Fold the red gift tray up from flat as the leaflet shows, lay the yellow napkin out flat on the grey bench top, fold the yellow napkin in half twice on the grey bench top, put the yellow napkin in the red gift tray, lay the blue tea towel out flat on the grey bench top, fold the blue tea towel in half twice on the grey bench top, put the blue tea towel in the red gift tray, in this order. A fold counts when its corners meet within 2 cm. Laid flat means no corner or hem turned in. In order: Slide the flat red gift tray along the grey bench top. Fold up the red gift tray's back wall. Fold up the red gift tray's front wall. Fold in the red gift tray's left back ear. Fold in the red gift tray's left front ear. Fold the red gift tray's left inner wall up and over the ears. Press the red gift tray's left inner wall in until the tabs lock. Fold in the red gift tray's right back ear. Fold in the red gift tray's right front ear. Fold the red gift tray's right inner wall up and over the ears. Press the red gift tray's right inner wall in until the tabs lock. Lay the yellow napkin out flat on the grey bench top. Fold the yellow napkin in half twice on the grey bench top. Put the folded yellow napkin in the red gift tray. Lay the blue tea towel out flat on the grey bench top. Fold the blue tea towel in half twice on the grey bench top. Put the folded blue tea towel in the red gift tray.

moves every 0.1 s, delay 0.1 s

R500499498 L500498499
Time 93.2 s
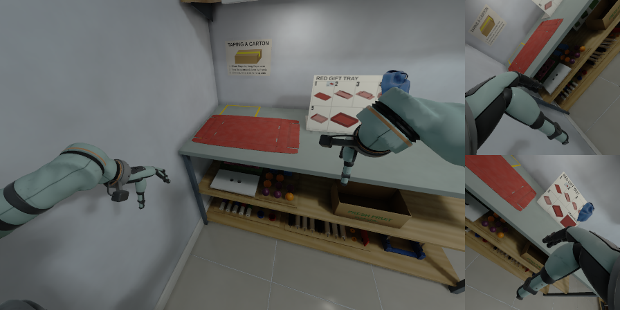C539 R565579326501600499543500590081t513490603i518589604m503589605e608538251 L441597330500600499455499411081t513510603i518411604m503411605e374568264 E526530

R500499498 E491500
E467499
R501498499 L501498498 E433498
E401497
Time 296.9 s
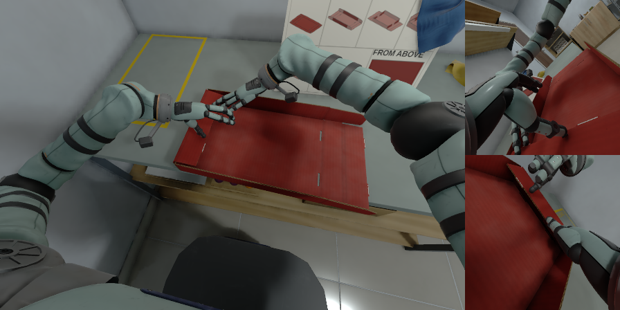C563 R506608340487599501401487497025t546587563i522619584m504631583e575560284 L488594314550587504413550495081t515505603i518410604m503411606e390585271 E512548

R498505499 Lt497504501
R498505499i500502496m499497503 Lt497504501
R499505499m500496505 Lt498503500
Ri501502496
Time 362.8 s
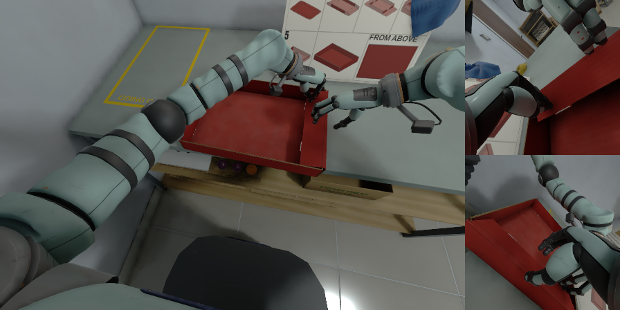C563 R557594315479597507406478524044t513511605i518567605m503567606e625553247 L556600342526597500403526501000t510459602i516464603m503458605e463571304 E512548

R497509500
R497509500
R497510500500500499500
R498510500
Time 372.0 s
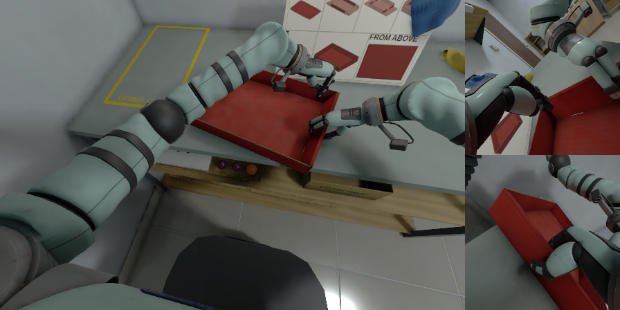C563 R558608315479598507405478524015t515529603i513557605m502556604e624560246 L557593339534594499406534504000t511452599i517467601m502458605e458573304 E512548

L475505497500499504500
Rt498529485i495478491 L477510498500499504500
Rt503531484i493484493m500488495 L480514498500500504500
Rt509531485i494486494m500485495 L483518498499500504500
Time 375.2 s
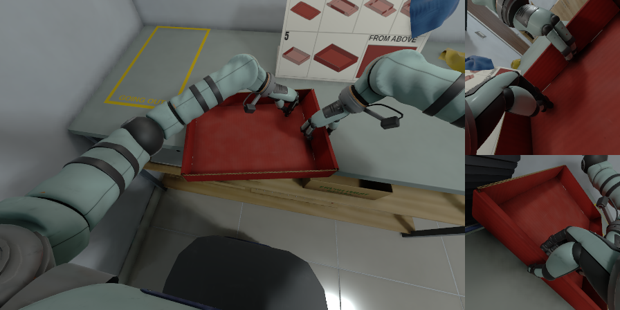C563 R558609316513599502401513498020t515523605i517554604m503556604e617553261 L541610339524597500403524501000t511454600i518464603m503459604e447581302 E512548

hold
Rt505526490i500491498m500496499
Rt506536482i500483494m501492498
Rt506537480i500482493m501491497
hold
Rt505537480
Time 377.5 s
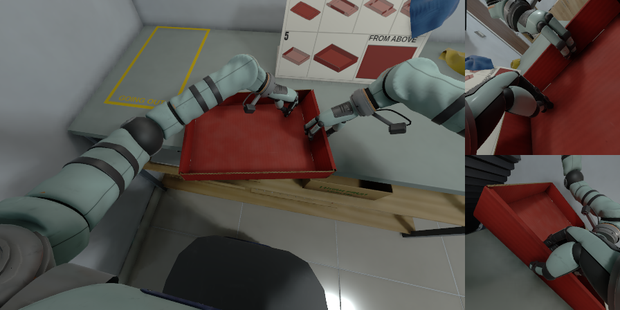C563 R557608316487599501401487498016t515528603i519556605m503556604e620559255 L540611339524597500403524501000t511455600i517464603m503460603e447581302 E512548

hold
hold
R498497500499500504500
R499498500499500507500
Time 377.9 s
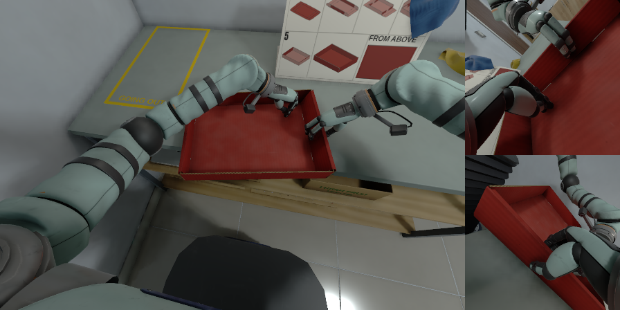C563 R557608315484599501401485498016t515528603i518556605m503556604e620560255 L540611339524597500403524501000t511455600i517464603m503460603e447581302 E512548

R500498500500500508500
R500498500500500508500t502532483m500490496
R500499500500500508500
R500499500500500508500
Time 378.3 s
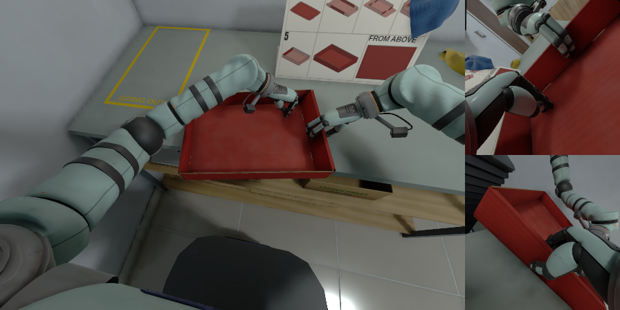C563 R557609316475597501403475498015t515529603i518556605m503556604e620563254 L540611339524597500403524501000t511455600i517464603m503460603e447581302 E512548

R500500500500500509500
R500500500500500508500
R499500500500500505500t502529484i498478491
hold
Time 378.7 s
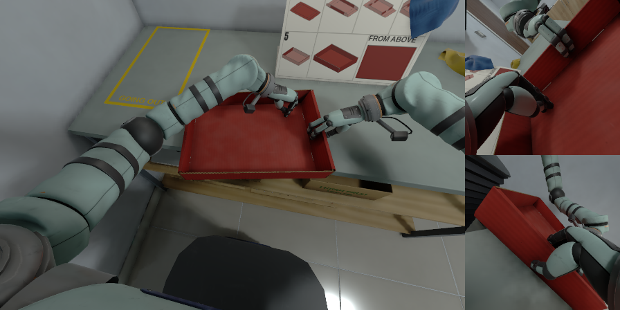C563 R558609316464593501407464498013t514531602i518556605m503557605e620567252 L540611339524597500403524501000t511455600i517464603m503460603e447581302 E512548

hold
hold
hold
R497498502500501497500t501515494i503488497m501494498
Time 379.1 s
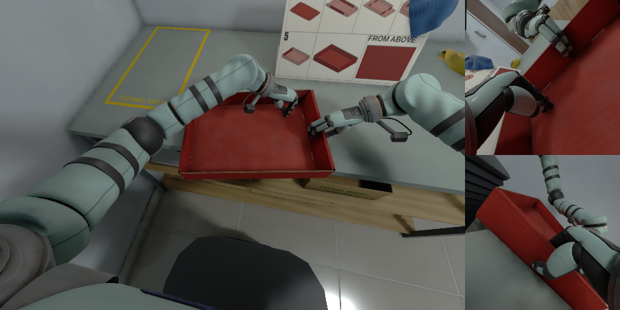C563 R558609315463593501407464497013t513531602i513556605m502557605e620567252 L540611339524597500403524501000t511455600i517464603m503460603e447581302 E512548

R495497502500501492500t499500500i501500500m500499500
R495497501500501490500t500499500i499501500m500501500
R495497501500500490500t499500500i499502500m500502500
R496498501500500490500t500501499i499502500m500503500
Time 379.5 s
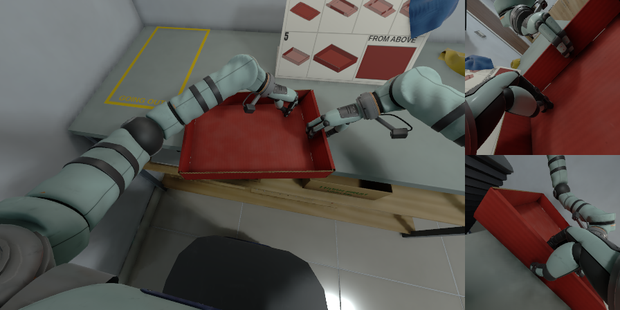C563 R557608316477597501403477498021t514526604i513559605m502559605e620563254 L540611339524597500403524501000t511455600i517464603m503460603e447581302 E512548

R496499500500500489500t499501499i499502500m500502500
R497500500500500489500m500502500
R497501500500500489500t499503498i499501499
R498502500501500489500t499504498
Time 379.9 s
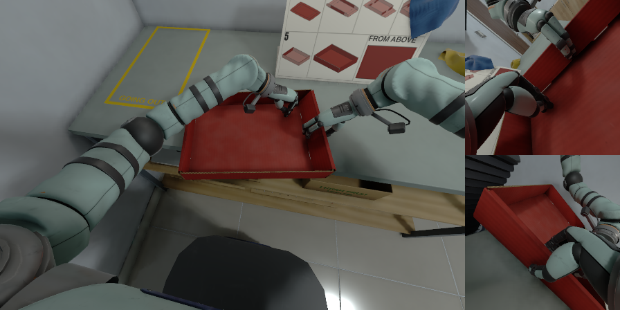C563 R557608316491600501400491498026t514524603i512562605m502562605e619559256 L541611339524597500403524501000t511455600i517464603m503460603e447581302 E512548

R498503500501500490500t499505498
R498504500500501490500t499500501i505498501m501499500
R497503500500500490500t500506500i505493500m501496499
R498502500500500493500t501514496i504488498m501493498
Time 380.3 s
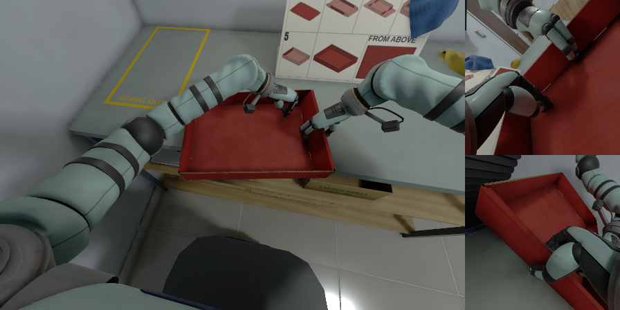C563 R557610316507600501400507498026t513524603i515562605m503562605e618556259 L541611339524597500403524501000t511455600i517464603m503460603e447581302 E512548

Rt502518494i501487497
Rt501514496i500492498m501496499
Rt501509498i500495499m500498500
R499500500t501505499i500497499m500499500
Rt502507498i500496499
R500500500500500501500t503519494i500489497m500495499
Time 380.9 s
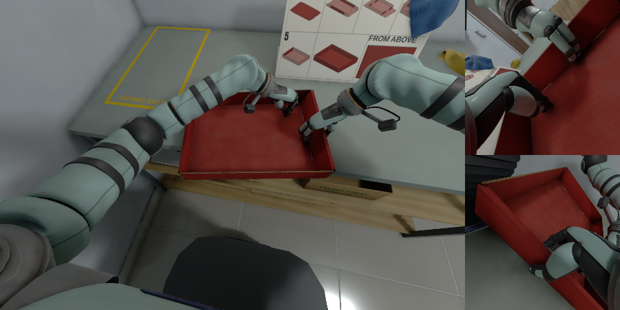C563 R557610316511599501401511498022t514524604i517559605m503559604e617555261 L541611339524597500403524501000t511455600i517464603m503460603e447581302 E512548

R501500500500500502500t504530486i500481494m501491497
R501500499t504532484i500479493m501490497
Rt504532484i500478492m501489496
Rt505531484
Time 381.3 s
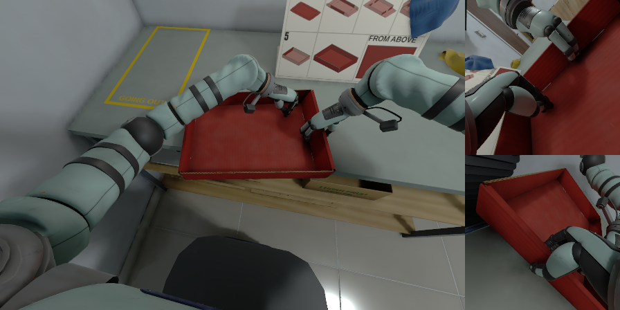C563 R557610316509600502400509498017t514528603i516557604m504557604e617555260 L540611339524597500403524501000t511455600i517464603m503460603e447581302 E512548

Rm500490497
hold
hold
hold
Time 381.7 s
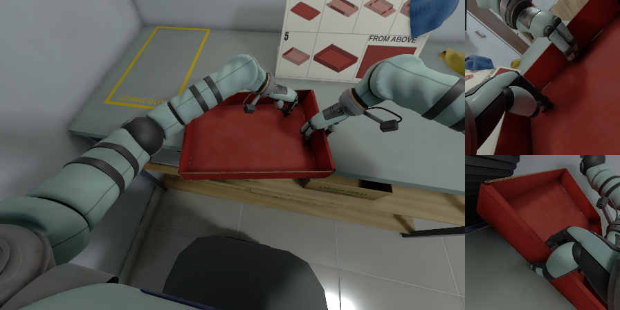C563 R557610316509600502400509498015t514528603i516556604m504556604e617555260 L540611339524597500403524501000t511455600i517464603m503460603e447581302 E512548

hold
hold
hold
hold
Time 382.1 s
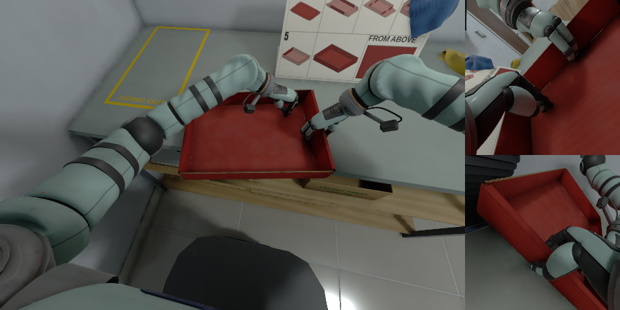C563 R557610316509600502400509498015t514528603i516555604m504556604e617555260 L540611339524597500403524501000t511455600i517464603m503460603e447581302 E512548

R500499500499500505500
R501499500499500509500t506530484i500482493
R501499500500500510500
R501499499500500511500
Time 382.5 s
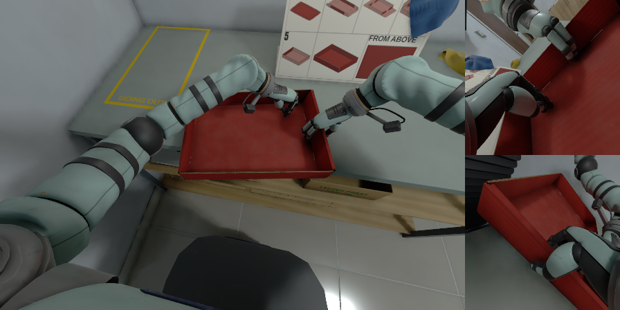C563 R558610316499600501400499498013t515530602i515555604m504556604e618558258 L540611339524597500403524501000t511455600i517465603m503460603e447581302 E512548

R502498500500500511500
R502498500500500511500
R501498500500501511500
R501498500500501510500t506525487i502481493m500490496
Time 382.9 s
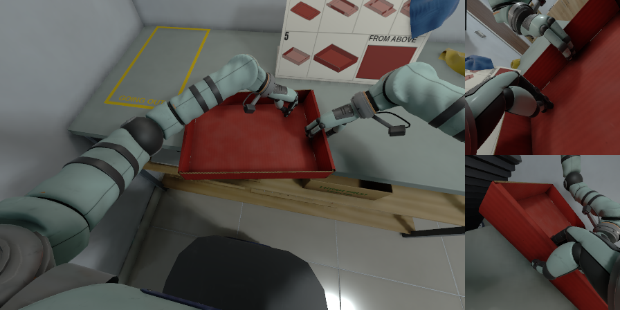C563 R558610316483599501401483498011t515533601i515555604m504556605e619562254 L540611339524597500403524501000t511455600i517465603m503460603e447581302 E512548

R500497500500500507500
hold
Rt505523487i501480491
hold
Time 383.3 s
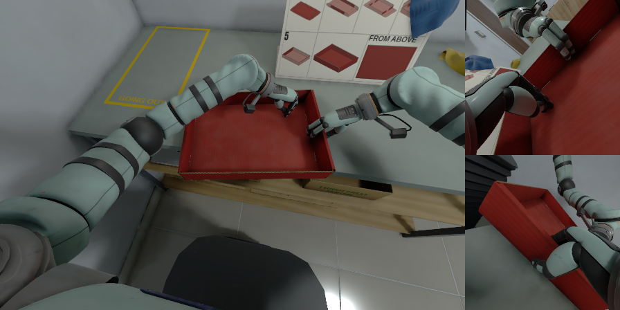C563 R559610316478598501402478497009t516534601i516555605m503555605e619564254 L540611339524597500403524501000t511455600i517465603m503460603e447581302 E512548

hold
hold
hold
hold
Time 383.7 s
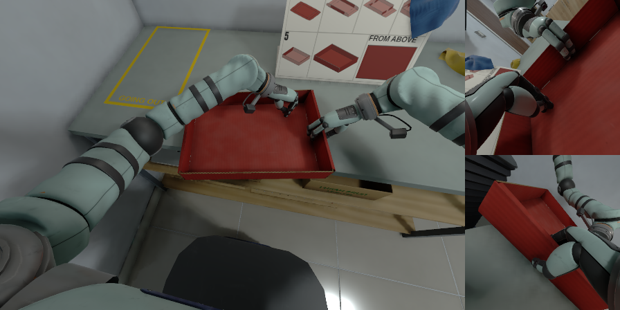C563 R559610316478598501402478498008t516534601i518554604m504554605e619564253 L540611339524597500403524501000t511455600i517465603m503460603e447581302 E512548

hold
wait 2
R499497499500500503500
R500497498500500506500t505522488i499480492
R501497498500500507500
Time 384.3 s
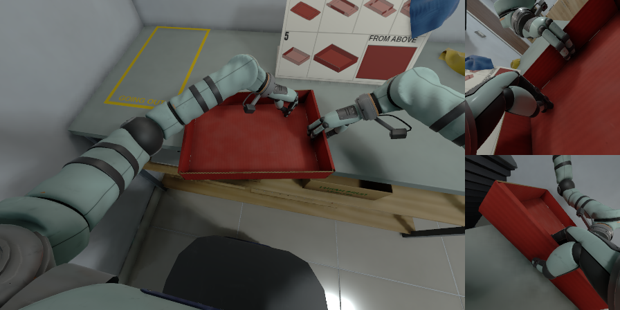C563 R559611316477597501403477498007t516534601i518554604m504554604e619564253 L540611339524597500403524501000t511455600i517465603m503460603e447581302 E512548

R502496498500501506500t506524487i499478490m501488495
Rt505524487i498477489
R500497499500500502500
Rt506524487i501481492
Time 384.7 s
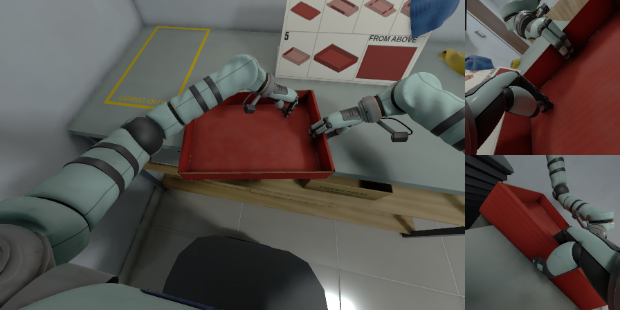C563 R559610315470595501405470498003t516536601i516551604m504552604e620566252 L541611338524597500403524501000t511455600i517464603m503460603e447581302 E512548

Ri500480491
hold
R500497499
Ri498477489
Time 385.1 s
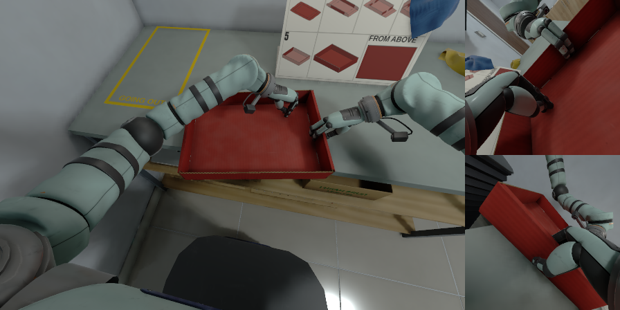C563 R559610315470595501405470498003t516536601i519552604m505552604e620566252 L541611338524597500403524501000t511455600i517464603m503460603e447581302 E512548

hold
R500497498500500500500
R499497499500500496500t506524486i500479490
R499497500500500493500
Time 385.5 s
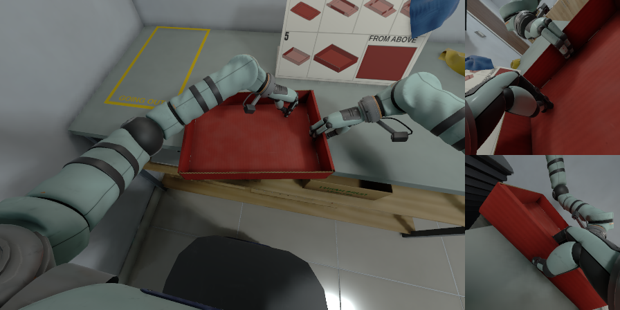C563 R559610315471596501404471498003t516536602i516551604m505552604e620565252 L541611339524597500403524501000t511455600i517464603m503460603e447581302 E512548

R499497500500500491500i501480491
R498497501500500490500
R498498501500501490500
R499498501500501490500i503483492
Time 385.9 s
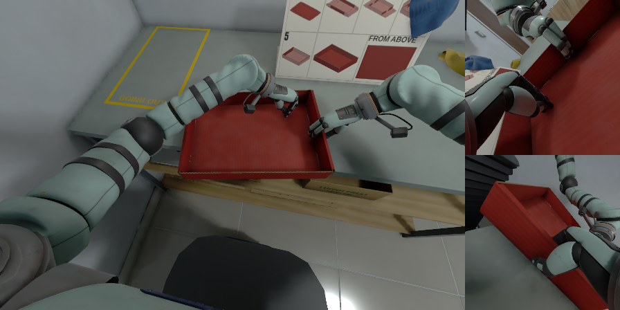C563 R559610316485599501401485497003t516535602i514551604m504551604e619561255 L541611339524597500403524501000t511455600i517464603m503460603e447581302 E512548

R499499501501500490500
R498499501501500490500
R498499501500501490500i499479490
R498499501500501490500
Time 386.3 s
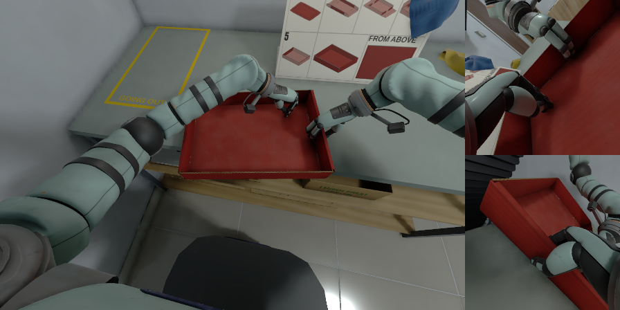C563 R559610316501600501400501498003t518535602i519551604m505551604e618557258 L541611339524597500403524501000t511455600i517464603m503460603e447581302 E512548

R498499500500500490500t504526485i498479490m499492497e495488510
R499500501500500490500
R499500501500500493500t505527484i499481491
hold
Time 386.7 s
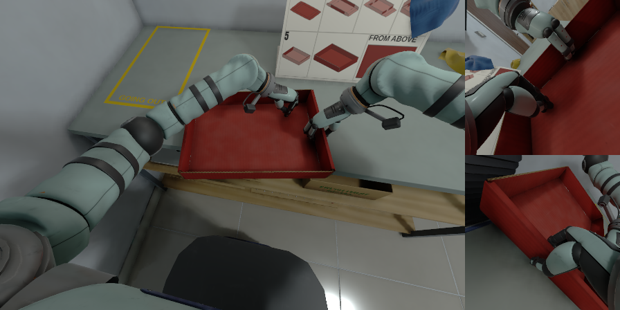C563 R559610316514599501401514498004t518534603i517550604m504550603e617553261 L541610339524597500403524501000t511455600i517464603m503460603e447581302 E512548

hold
Ri497480490
hold
hold
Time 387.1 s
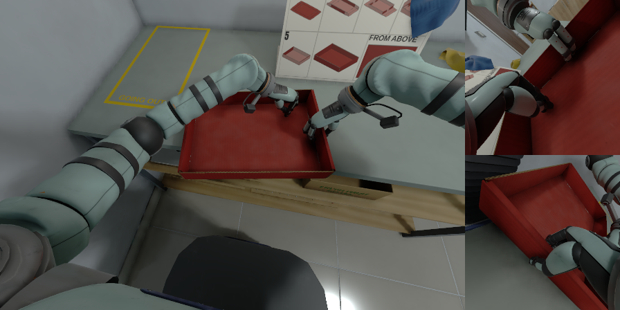C563 R559610316516599501401516498004t519534603i520549604m504550603e616553261 L541610339524597500403524501000t511455600i517464603m503460603e447581302 E512548

L499500500
Rt504528483i499481491 L499492500
L500481499
L501471498t503498500i499502499
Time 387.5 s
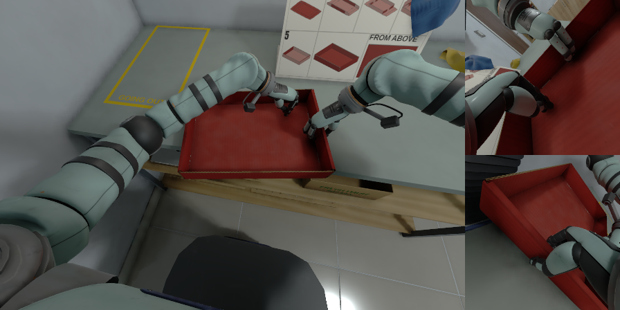C563 R559609316516599501401516497004t518534603i517549604m504550603e616552261 L540608338523597500403523501000t511455600i517464603m503459605e446579303 E512548

Rt504528483i500483492 L504470497500499500500
L509474497500497500500
L517481498500494501500t503499500m501503498
L524487499500490502500
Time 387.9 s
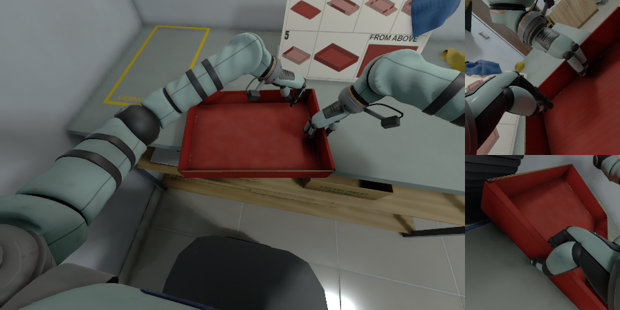C563 R559610316516599501401516497004t518534603i515550603m504550603e616553261 L544597338523597500403523498000t511454600i517464603m503459605e449573305 E512548

Rt504528483i501484493 L528491499500488502500t503499500
L528494499500489502500t503498499i500503498m501504498
L522498499500493501500
Ri503487495 L515501500500497500500t503499500
